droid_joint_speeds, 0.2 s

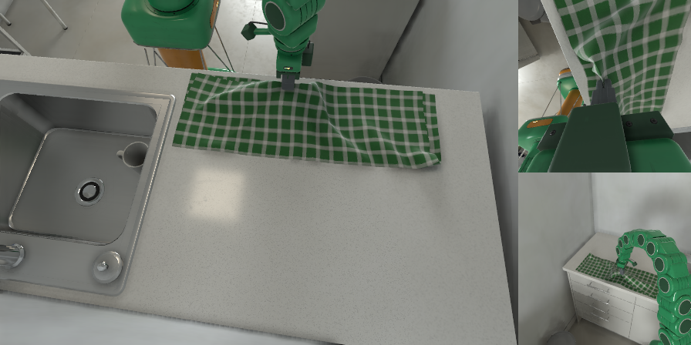R joints 40 9 4 23 -9 21 -40, 474 -408 985, 1 0 -100, 0 -100 0, 2. Camera 491 -854 1564, -9 34 -93, 99 13 -5

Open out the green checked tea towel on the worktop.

[0.01, 0.00, 0.02, -0.07, -0.03, 0.10, -0.06, 0.97]
